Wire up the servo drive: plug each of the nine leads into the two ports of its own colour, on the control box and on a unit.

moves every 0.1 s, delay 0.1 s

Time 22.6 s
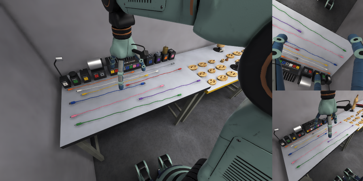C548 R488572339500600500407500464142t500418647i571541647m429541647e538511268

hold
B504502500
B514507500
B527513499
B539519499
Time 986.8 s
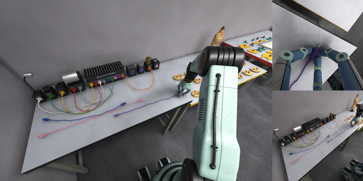C548 R593664392500600500536500407016t500477647i510506646m490506646e569548328

Rt500503500
Rt500503500
Rt500504499
hold
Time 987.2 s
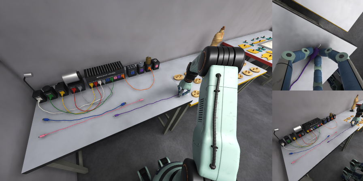C548 R593664392500600500536500407014t500480648i510506646m490506646e569548328

Rt500504499m500499500
Ri499498500
Ri499497500m499497500
R500499500t500504499
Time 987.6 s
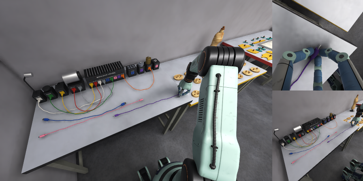C548 R593664392500600500536500407013t500482647i510507647m490507647e569548328

R500497500i500496500m500496500
R500495500t500505499
R500494500t500506498i500497499m501497500
R499494500
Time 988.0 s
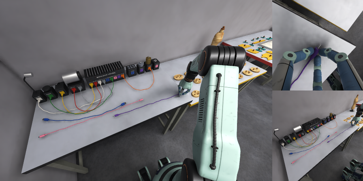C548 R593662392500600500536500407012t500481648i510506647m490506647e569547328

R499494500
hold
hold
hold
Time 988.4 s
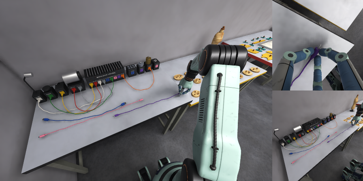C548 R593660392500600500536500407012t500482648i510506647m490506648e568546327

R500499501500499500500
R499498501500497500500
R498498502500495500500
R498499504500493500500
R498499505500491500500
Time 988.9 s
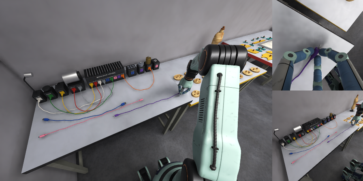C548 R593660393500600500540500408012t500482648i510506647m490506648e568546327

R497499505500490500500
R496499504500489500500
R495498504500489500500
R495498504500489500500
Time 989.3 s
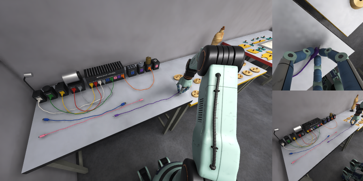C548 R591659395500600500554500416012t500482648i510506647m490506648e567547328

R495498505500488500500
R495499504500489500500
R494500503500489501500
R493499504500489501500
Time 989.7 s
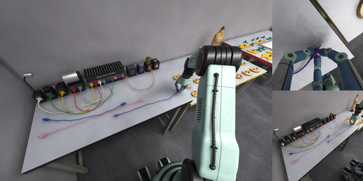C548 R589658397500600500567500426012t500482648i510506647m490506648e566547329

R493499504500489500500
R493499503500489500500
R493499503500488500500
R493499503500489500500
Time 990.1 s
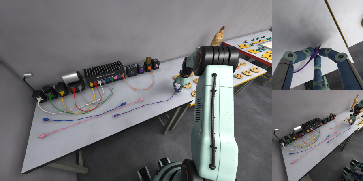C548 R586658398500600499579500439012t500482648i510506647m490506648e565548329

R492500503500489500500
R491500503500489500500
R492500503500489500500
R491500502500488500500
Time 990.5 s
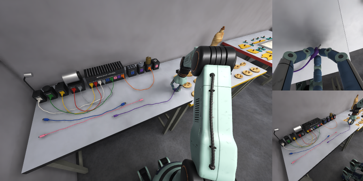C548 R583658400500600499588500453012t500482648i510506647m490506648e563548330

R490500502500489500500
R489499503501489500500
R490499503500489501500
R489500503500489501500
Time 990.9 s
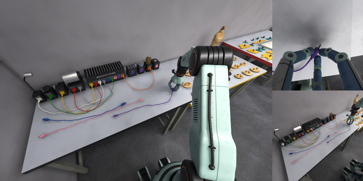C548 R578658401500600500595500469012t500482648i510506647m490506648e561548330

R489501503500489500500
R490501502500489500500
R490501501500489500500
R490500501500488500500
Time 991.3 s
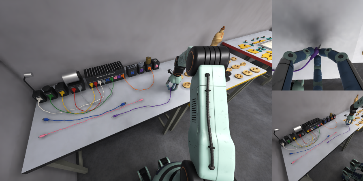C548 R574658402500600500599500486012t500482648i510506647m490506648e559548331

R490499501500489500500
R490500501500489500500
R489501501500489500500
R489501501500489500500
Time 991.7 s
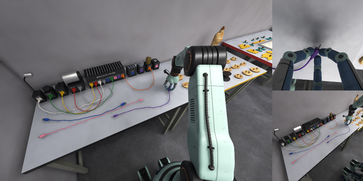C548 R569658402500600500600500504012t500482648i510506647m490506648e557548331

R488500501500488500500
R488499501500489501500
R487499501500489501500
R487500501500489500500
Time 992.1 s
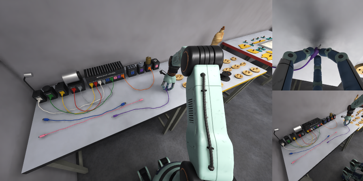C548 R564658403500600500598500521012t500482648i510506647m490506648e554548331

R487500501500489500500
R486499502500489500500
R485499502500489500500
R484500502500488500500
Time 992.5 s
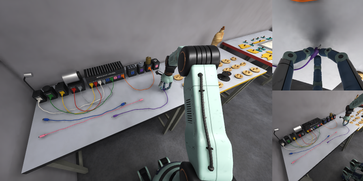C548 R558658403500600500593500538012t500482648i510506647m490506648e551548331

R484501503500489500500
R481501504500490500500
R479501505500490500500
R478501507500491501500
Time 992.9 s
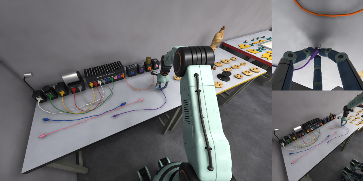C548 R550658405500600500585500553012t500482648i510506647m490506648e548549331

R479501508500492501500
R479501508500492500500
R479502509500493500500
R480502510
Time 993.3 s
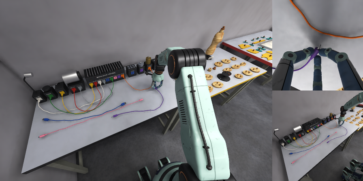C548 R541658408500600499577501564012t500482648i510506647m490506648e543552333

R482502511501501500500
R485502510
R489502508500502500500
R493502505
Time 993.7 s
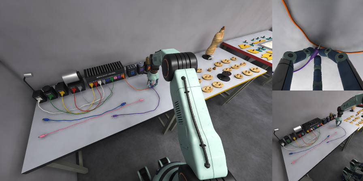C548 R533659412500600500576500565012t500482648i510506647m490506648e540557335

R496500504
R498500502
hold
hold
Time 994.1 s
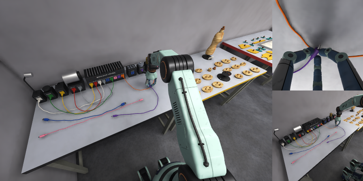C548 R531660414500600500577500564012t500482648i510506647m490506648e539560336

hold
R501502500t500504498i500500499m500500499
R501504500t500506497m500500498
R500505500t500508496m500500497
R500505500t500510495i500498500m500499497
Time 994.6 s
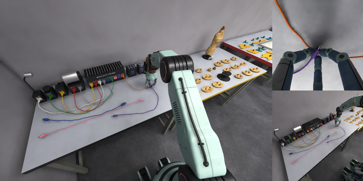C548 R531661414500600500577500564012t500483647i510507646m490507647e539560336

R500504501t500510495i500496500m500497498
R500503500i500493500m500494499
hold
hold
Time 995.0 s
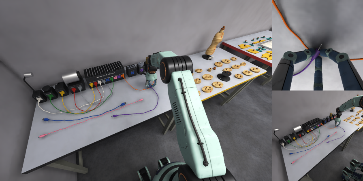C548 R531663414500600500577500564012t500485646i510508647m490508645e539561337

R499500500
hold
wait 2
Rt500487500i499500500m497502500
Rt500485499i499500500m496502500
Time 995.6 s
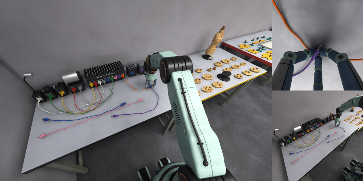C548 R531663414500600500577500564012t500485646i510508648m490508646e539561337

Rt500486498i500501500m495504500
Rt500495500i502501500m498501501
Rt500502502m500499501
Rt500505502i503500499m501498501
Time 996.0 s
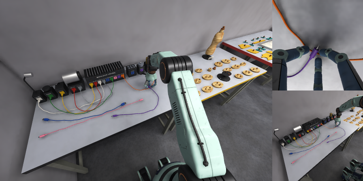C548 R531663414500600500577500564025t500470645i510508648m485510646e539561337

Rm501498500
hold
hold
R500496500501500500500
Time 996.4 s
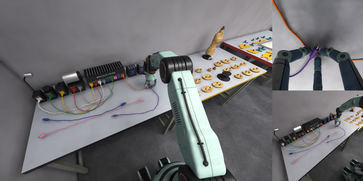C548 R531663414500600500577500564022t500475647i513508647m486508647e539561337

R500492500503499499500
R500489499505498497500
R499489498508497495500
R499491498511495494500
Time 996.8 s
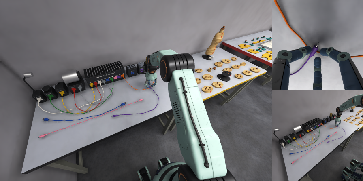C548 R531660414502600504576496565022t500475647i513508647m486508646e538557335

R500495497512494494500
R501496496513492495500
R501497495513491496500
R501498494513491497500
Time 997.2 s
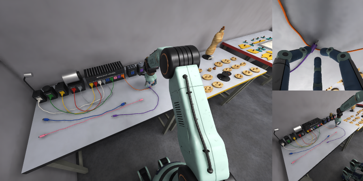C548 R531657413509597522568478569022t500475647i513508647m486508646e536547328

R502498494514491498500
R502499494513491500500
R502500494512490502500
R503500494512490504500
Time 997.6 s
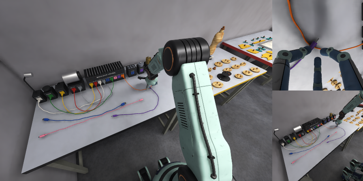C548 R531656411507590543558462572022t500475647i513508647m486508646e536539323

R504500495512490506500
R504501495511490507500
R504502495510491509500
R503503495509491511500
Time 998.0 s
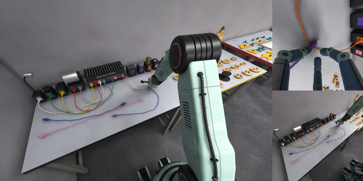C548 R532656410492581558550453573022t500475647i513508647m486508646e540536321

R503504495508490511500
R504504496507491512500
R504505497506491513500
R504506497505492513500
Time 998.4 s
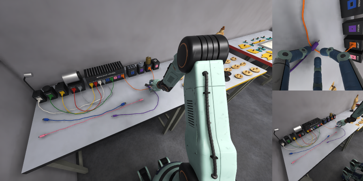C548 R533657408471571565548452574022t500475647i513508647m486508646e547538323

R503507498505492513500
R502507499504493511500
R502506500503495509500
R502505501502496506500
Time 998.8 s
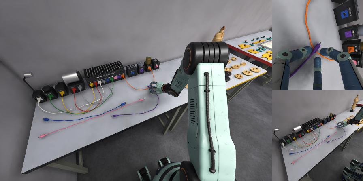C548 R534659407451559564548456576022t500475647i513508647m486508646e555545328

R501504501501498504500
R500502500500499502500
hold
hold
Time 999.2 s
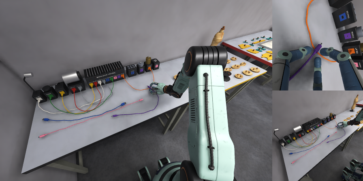C548 R534661407445554563548458577022t500475647i513508647m486508646e557548331

hold
Rt500511500i504502500m502499500
hold
Rt500509500
Rm501499500
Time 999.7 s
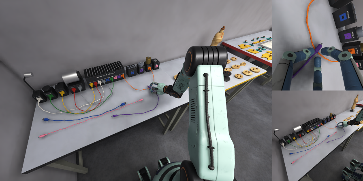C548 R534661407445555563548458577017t500484647i516509647m488507646e558548331

hold
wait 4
R500502501
R500504501
R500505500
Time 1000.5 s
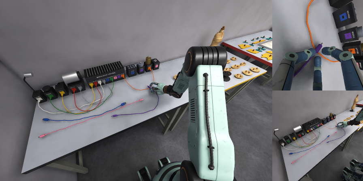C548 R534661407445555563548458577015t500486647i517510647m488507646e558549331

R500504500
R500503500
R500503499
hold
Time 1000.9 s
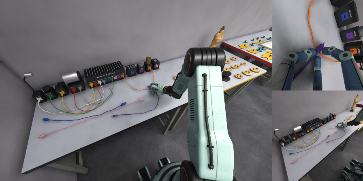C548 R534663407445555563547458577015t500486647i517510647m488507646e558550332

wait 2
Rt500506500i491494500m505497500
Rt500511499
Rt500509500i491495500
Rt500503499
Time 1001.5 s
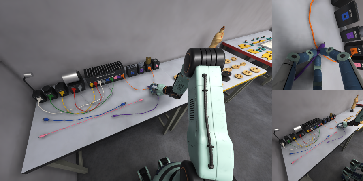C548 R534663407445555563548458577006t500491647i512506647m491506647e558550332

Rt500500499
hold
Rt500500499
hold
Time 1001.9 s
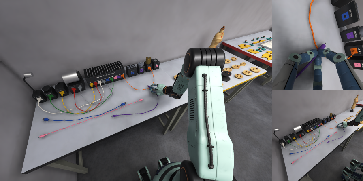C548 R534663407445555563548458577003t500491647i507504647m491506648e558550332

hold
hold
hold
R501499500
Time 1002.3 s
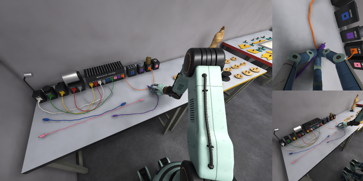C548 R534663407445555563548458577003t500490647i507504647m491505647e558550332

R501498500
R500495500
R500492500501500501500
R500491500503500502500
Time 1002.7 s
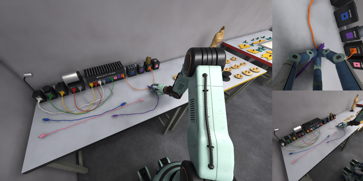C548 R534662407445555563548458577003t500490647i507504647m491505647e558550331

R500491500504500503500
R501492500503500503500
R501494499503500502500
R500496499502500502500
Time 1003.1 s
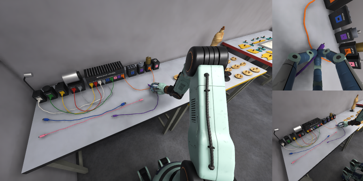C548 R535658407443550566549457575003t500490647i507504647m491505647e559548331

R500498499
R500499499501500501500
hold
hold
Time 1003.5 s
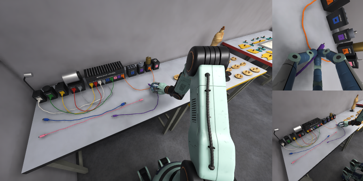C548 R535657406442547567550456574003t500490647i507504647m491505647e559548330

hold
R500500502
R499499505
R497498509500501500500
